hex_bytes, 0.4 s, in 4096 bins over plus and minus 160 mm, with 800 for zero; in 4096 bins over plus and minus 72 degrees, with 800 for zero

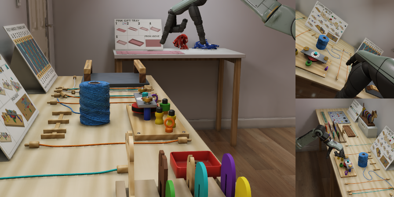R 117 87 1343, 0 100 0, -100 0 8, 82, tips 19 -13 147, 20 123 149, 8 53 89, -13 49 80. Camera 318, 0 21 98, 100 -1 0

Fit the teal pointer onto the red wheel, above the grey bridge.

done
